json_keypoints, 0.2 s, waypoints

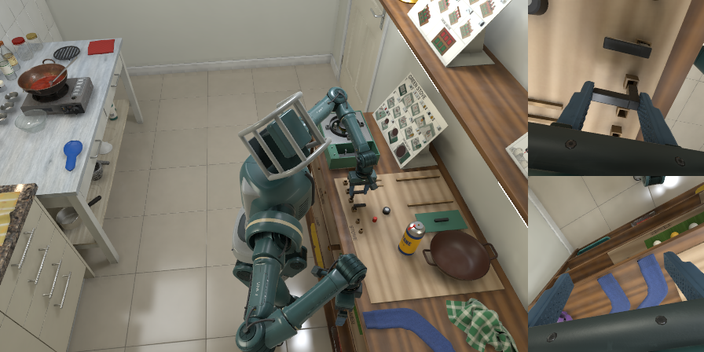R 271 -366 297, 0 0 -100, 0 100 0, 110. L 360 252 74, 0 0 -100, -97 -26 0, 52. Base. Camera 139 -852 1390, -12 65 -75, 99 16 -1
{"right": {"points": [270.8, -365.7, 416.9, 270.8, -430.6, 296.9, 270.8, -300.6, 296.9]}, "left": {"points": [359.9, 252.0, 194.3, 324.7, 242.9, 74.3, 394.7, 261.4, 74.3]}, "base": [0.0, 0.0, 0.000]}

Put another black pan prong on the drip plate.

{"right": {"points": [270.8, -365.7, 416.9, 270.7, -430.7, 296.9, 270.8, -300.7, 296.9]}, "left": {"points": [359.4, 251.7, 198.3, 329.4, 244.1, 78.2, 390.0, 260.2, 78.4]}, "base": [0.0, -0.3, -0.001]}
